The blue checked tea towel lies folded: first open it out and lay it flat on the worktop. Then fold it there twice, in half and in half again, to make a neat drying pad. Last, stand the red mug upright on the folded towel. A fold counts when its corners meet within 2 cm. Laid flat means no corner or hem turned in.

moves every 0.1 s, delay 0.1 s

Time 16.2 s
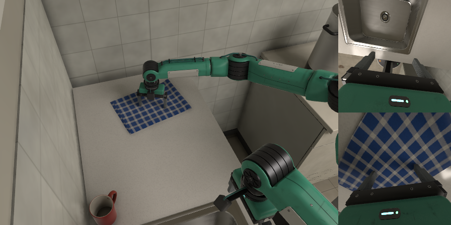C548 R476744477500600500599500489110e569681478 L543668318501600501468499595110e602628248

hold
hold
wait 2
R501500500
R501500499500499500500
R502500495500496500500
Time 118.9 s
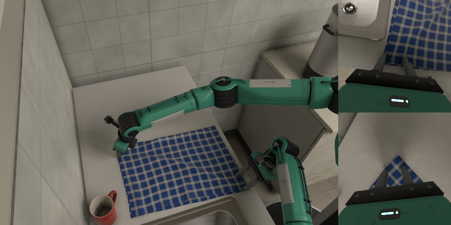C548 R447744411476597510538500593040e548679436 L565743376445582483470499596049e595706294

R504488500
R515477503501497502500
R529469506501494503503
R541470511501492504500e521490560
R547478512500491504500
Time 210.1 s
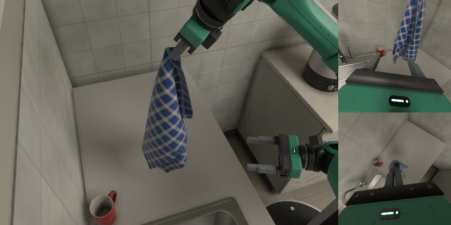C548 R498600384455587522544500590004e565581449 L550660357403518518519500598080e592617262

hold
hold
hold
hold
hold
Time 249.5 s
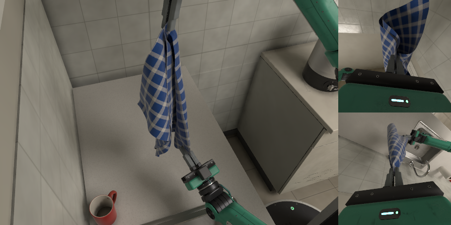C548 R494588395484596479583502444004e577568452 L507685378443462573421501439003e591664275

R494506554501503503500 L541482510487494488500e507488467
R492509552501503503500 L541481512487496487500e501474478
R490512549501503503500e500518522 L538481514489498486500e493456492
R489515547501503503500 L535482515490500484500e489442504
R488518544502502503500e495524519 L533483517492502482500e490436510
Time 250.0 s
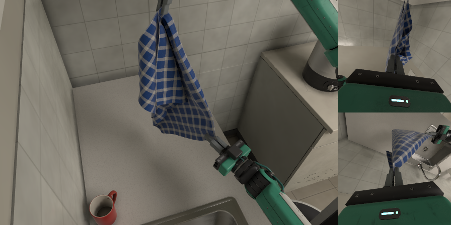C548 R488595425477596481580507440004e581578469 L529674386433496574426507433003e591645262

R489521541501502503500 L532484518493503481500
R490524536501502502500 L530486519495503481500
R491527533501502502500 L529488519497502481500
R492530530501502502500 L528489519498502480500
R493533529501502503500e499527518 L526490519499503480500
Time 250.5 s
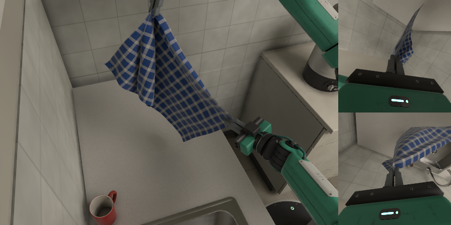C548 R482609444473595483577511437004e581589479 L544668397441524577428528436003e589616271

R495537527501502503500e501528519 L525492521500503480500
R497540525e504526518 L524494522501502481500
R501543521501502502500e507524518 L523496521502500481500
R504546518e508529519 L523497521503499481500
R506547515500501502500e508532519 L522499520503499481500
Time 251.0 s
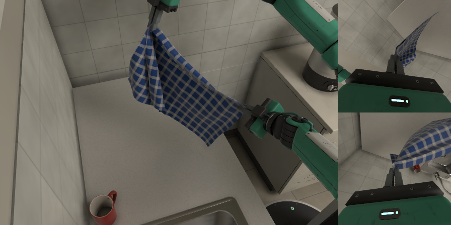C548 R480631457469594486575515435004e584604490 L556665409455540580441553440003e590603282

R506548515500501502500 L521499520503499481500
R506548515500501502500 L520500521504499481500
R507549515500502502500 L521499521504499481500
R507549514501502502500 L521500521504499481500
R507548514501501502500 L521499520504499481500
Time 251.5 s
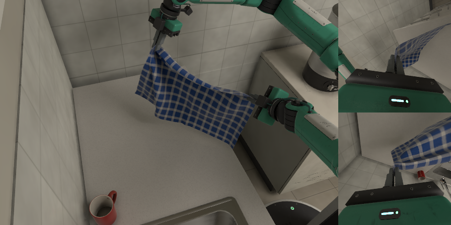C548 R483655465466593487573517433004e589616497 L565665419467547582461572443003e590599290

R506540512500501502500 L519499517503499484500
R505530509 L514499513502499488500
R504516504 L509500507502500493500
R502505501
hold
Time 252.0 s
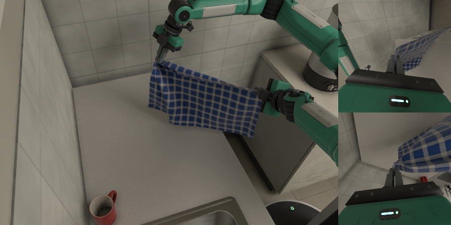C548 R484671470464593488572518433004e594624501 L572665427478549584479582446003e590598297

L502498498500500500500
hold
L502499500
hold
hold
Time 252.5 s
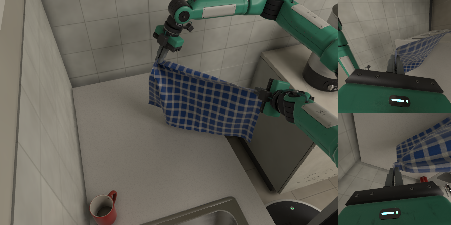C548 R484671470465593488572518433004e594624501 L572665427478550584479582446003e591598297

hold
hold
hold
hold
hold
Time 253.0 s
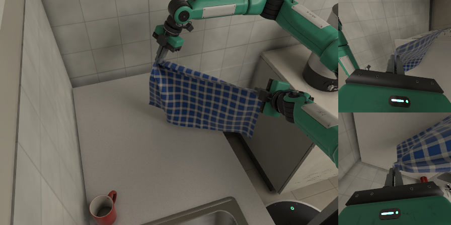C548 R484671470465593488572518433004e593624501 L572665426478549584479582446003e591598297

hold
hold
hold
hold
hold
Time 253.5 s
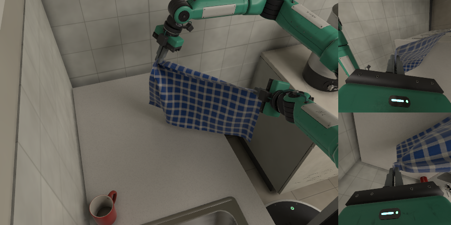C548 R484671470465593488572518433004e593624501 L572665426478549584479582446003e591598297

hold
hold
hold
hold
hold
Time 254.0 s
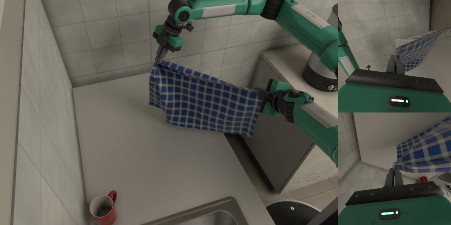C548 R484671470465593488572518433004e593624501 L572665426478549584479582446003e591598297

hold
hold
hold
hold
hold
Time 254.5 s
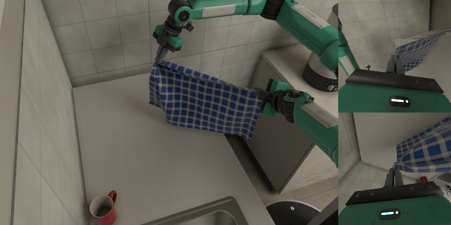C548 R484671470465593488572518433004e593624501 L572665426478549584479582446003e591598297

hold
hold
hold
hold
R502499499 L502500499
R500503496 L501504496
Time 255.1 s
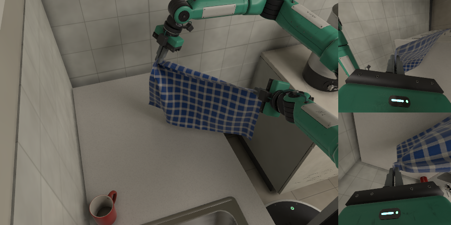C548 R484671470465593488572518433004e594624501 L572665426478549584479582446003e591598297

R498509493 L499509493
R496515489 L497515489
R495518486 L496519486
R493519482 L494520483
R492519480 L493519480
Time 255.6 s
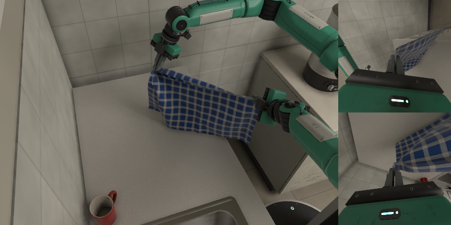C548 R481680464465593488572518433004e589624499 L569674421477549584479582446003e588606291

R491518478 L492519477
R490518476500500501500 L490519475
R489521472 L489522473
R488525470 L488525471
R487526470e473506479 L487527470
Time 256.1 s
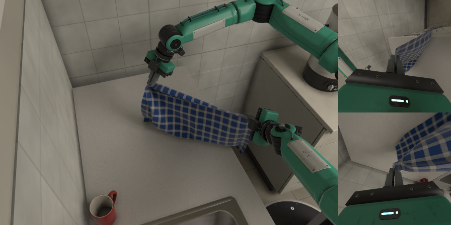C548 R475692451464593488572519433004e580623492 L563685408477549584479582446003e587617279

R486527470 L487528469
R486528470 L487528470
R487528470 L488528470
R487528469 L488529470
R487528470 L488530470
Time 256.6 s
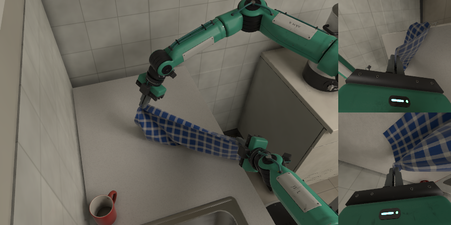C548 R468706437465593488571519433004e570626482 L556699394477549584479582446003e588627269

R487528470e475510469 L487529470
R487528471e476512468 L487529471
R487528471e477516467 L488530471
R488529473e478518466 L489529472500501499500
R490524477 L490524476
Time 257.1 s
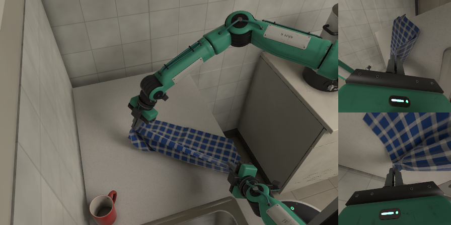C548 R460723421465593488571518432004e556633464 L548717377478549584479582446003e592641258

R493517482 L492517482500500500500
R497508491 L497509491
R500501497500500501500 L501503497
L502499500
hold
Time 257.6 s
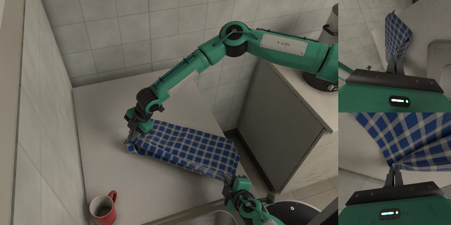C548 R457728416464593488571519433004e553636459 L546722373478549584479582446003e593645256

hold
hold
hold
hold
R500500495 L500499494
R498501491 L498499489
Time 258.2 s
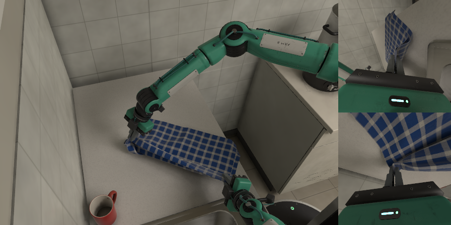C548 R457728416464593488571519433004e553637458 L546722372478549584479582446003e593644256

R496503485 L495499482
R495504482 L494499479
R496504484 L495498481
R497503488 L497498486
R499506495 L499499492
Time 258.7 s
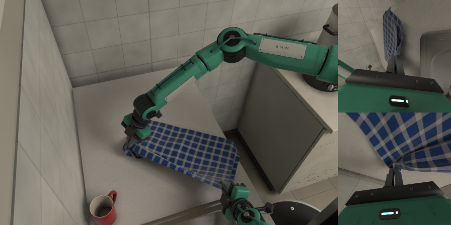C548 R455731409464593488571519433004e551639453 L543722365477549584479582446003e595643252

R501509498 L501499497
R501511500
R501511500500500500516
R502507500
hold
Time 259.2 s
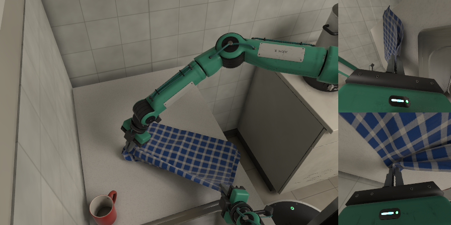C548 R454737408465593488572518433020e550643450 L542722363478550584479582446003e595642251

hold
hold
hold
R501498499
hold
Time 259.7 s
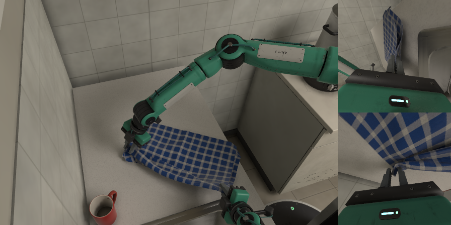C548 R454737408465593488571518432020e550643450 L542722363478549584479582446003e595642251

hold
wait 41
R502498499500500501520
hold
hold
hold
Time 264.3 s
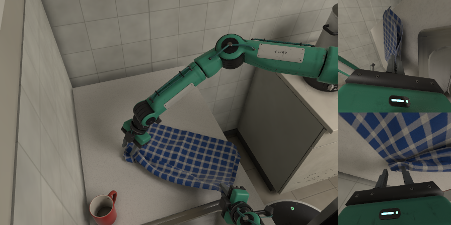C548 R454737408464592488571519433040e550643450 L542722363478549584479582446003e595642251

R502497500
R505490501e498494499
R509480502
R513469503
R516464505
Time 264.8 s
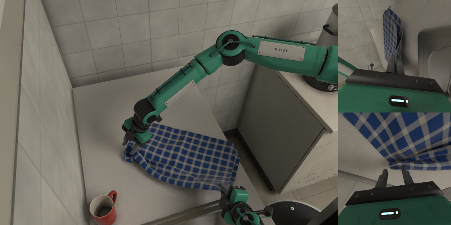C548 R455733408464592488571519432040e550639452 L542722363478549584479582446003e595642251

R514466504
R511474503
R507486501
R503495500
hold
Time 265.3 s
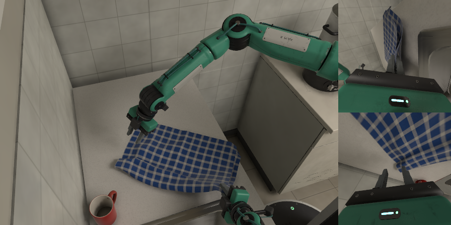C548 R461719410464592488571519432040e554631461 L542722363478549584479582446003e595642251

hold
hold
hold
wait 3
R504500499501498500500
R508502499502495499500
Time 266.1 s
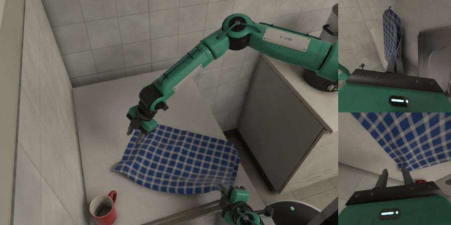C548 R461720410464592488571519433040e554631461 L542722363478549584479582446003e595642251

R513505499502492499500
R518508498503488499500
R524511498504484499500
R529513498504479498500e507511513
R534513498504475499500e510515516
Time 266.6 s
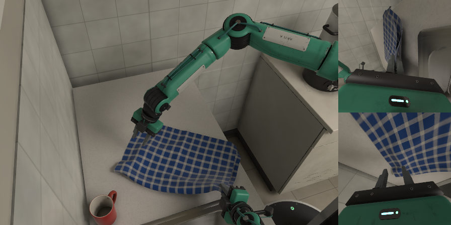C548 R468723410468594486582521447040e556632464 L542722363478549584479582446003e595642251

R538513498505472500500e511515518
R542511497505469501500e514513520
R544508497505466501500e517513522
R546504498505464503500e519513523
R548502499505462505500e521512524
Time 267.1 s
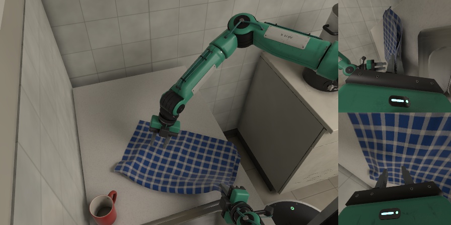C548 R489730409477595479597524504040e566639479 L542722363478549584479582446003e595642251

R549499500505460506500e523509525
R549495500505459507500e525507525
R548490501505458509500e526507523
R548487502506457511500e528502524
R546485503506458512500e528501522
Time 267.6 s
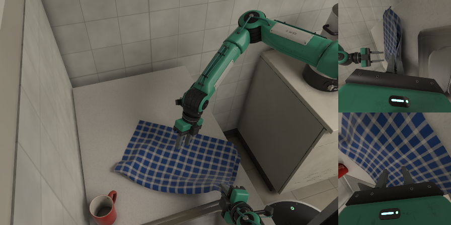C548 R514728410482594473564532569040e580642493 L542722363478549584479582446003e595642251

R545482503507459513500e529500521
R543481503507460513500e528496519
R541481503507461513500e527494517
R538480503508464513500e527496515
R536481504508466513500
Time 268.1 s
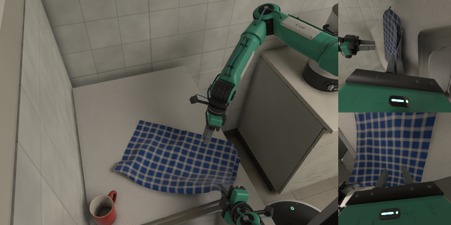C548 R534720412480594471500530595040e593640502 L542722363478549584479582446003e595643251

R533482504508468512500
R529483502508472511500
R526484501507475509500
R523486501506479508500
R519489502505482507500
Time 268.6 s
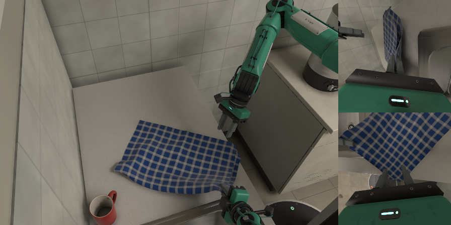C548 R550711414476593472445511583040e606636508 L542722363478549584479582446003e595643251

R515492501504486505500
R511494500503491504500
R506496500502495502500
hold
hold
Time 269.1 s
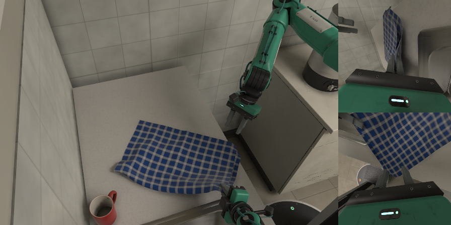C548 R556707414475593472427500568040e611634510 L542722363478549584479582446003e595643251

R502499499
hold
hold
R503508498
R504518497
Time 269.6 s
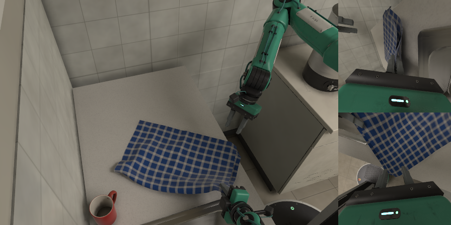C548 R557708414475593472427500568040e610634510 L542722363478549584479582446003e595643251

R505529496
R506536495
R507539495
R507538495
R507531496
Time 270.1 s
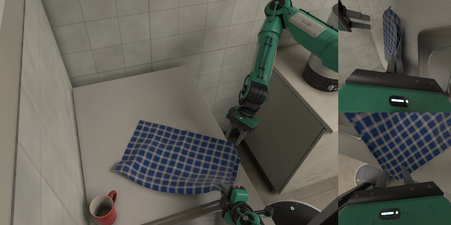C548 R559727412475593473427500568040e603639507 L542722363478550584479582446003e595643251

R506523497
R504512498
hold
hold
hold
R497504498500500500503
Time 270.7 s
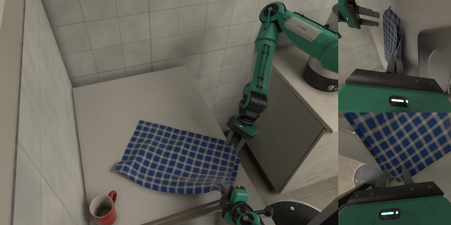C548 R560733412475593473427500568040e601642505 L542722363478549584479582446003e595643251

R492510497500500500504
R490515496
R492515496
R496512497
R500508499
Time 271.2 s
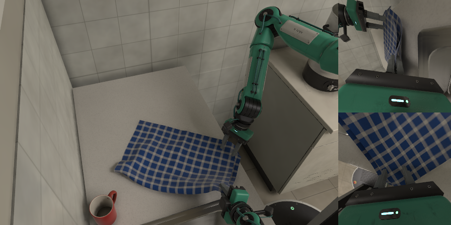C548 R556740410475593472427501568044e597645503 L542722363478550584479582446003e595643251

hold
hold
R501499499
hold
hold
hold
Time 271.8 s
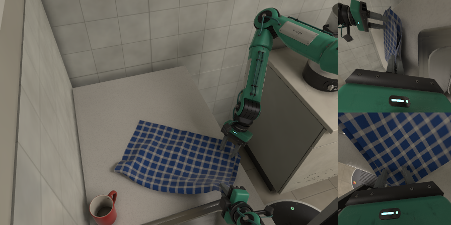C548 R556741410475593472427500568044e596647502 L542722363478549584479582446003e595643251

hold
R501500499
R501501499
R501502500
R502502500
R502502499
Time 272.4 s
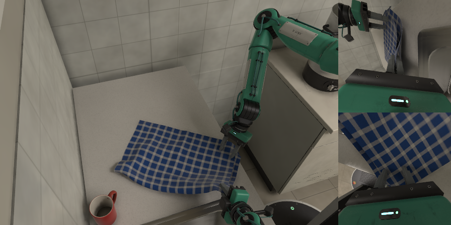C548 R556742410475593473427500568044e596647502 L542722363478549584479582446003e595643251

R502501499
R501501500
R501501500
R501501499
R501501499
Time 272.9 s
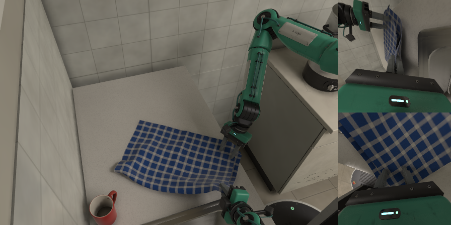C548 R556743410475593473427500568044e595648502 L542722363478549584479582446003e595643251

R501499499
hold
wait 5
R502499499500500501490
R503499498500500501490
R504499498500500500493
